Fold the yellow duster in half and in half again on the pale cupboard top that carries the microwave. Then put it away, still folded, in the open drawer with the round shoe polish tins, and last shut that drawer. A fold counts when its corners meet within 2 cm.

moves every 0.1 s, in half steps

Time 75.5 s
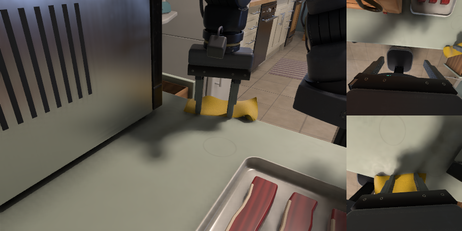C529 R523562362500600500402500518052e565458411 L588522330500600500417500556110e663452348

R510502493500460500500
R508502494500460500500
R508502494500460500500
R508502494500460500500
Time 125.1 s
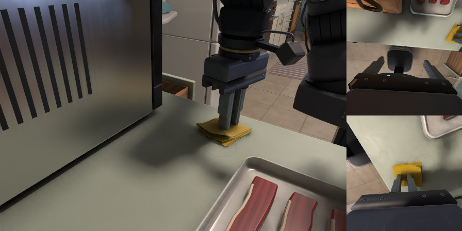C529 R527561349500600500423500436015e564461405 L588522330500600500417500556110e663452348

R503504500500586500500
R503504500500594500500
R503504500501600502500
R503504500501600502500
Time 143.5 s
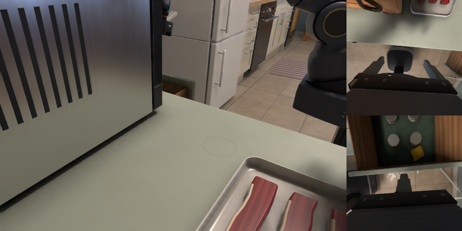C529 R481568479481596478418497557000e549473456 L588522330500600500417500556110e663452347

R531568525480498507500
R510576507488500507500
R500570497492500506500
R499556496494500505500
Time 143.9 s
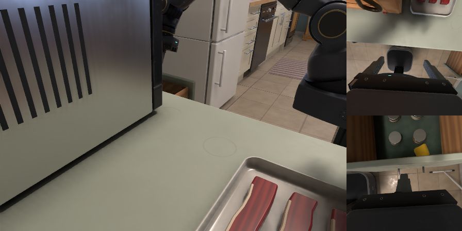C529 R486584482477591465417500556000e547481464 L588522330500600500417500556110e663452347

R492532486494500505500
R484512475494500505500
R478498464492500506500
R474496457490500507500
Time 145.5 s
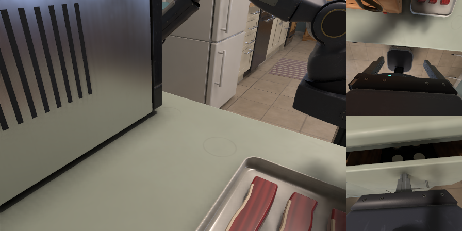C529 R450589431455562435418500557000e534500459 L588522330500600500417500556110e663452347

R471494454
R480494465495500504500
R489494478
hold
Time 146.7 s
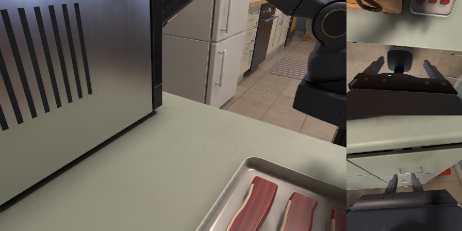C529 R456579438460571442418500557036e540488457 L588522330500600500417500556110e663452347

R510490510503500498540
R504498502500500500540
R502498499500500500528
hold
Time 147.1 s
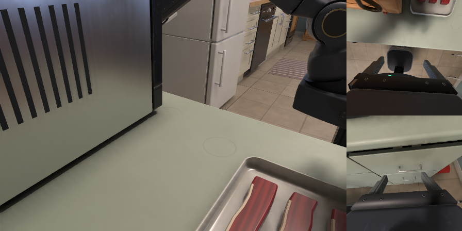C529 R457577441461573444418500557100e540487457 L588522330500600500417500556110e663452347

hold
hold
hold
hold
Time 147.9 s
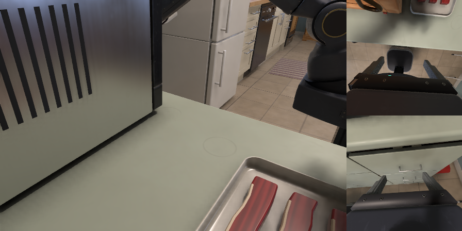C529 R457577441461573444418500557100e540487457 L588522330500600500417500556110e663452347

done
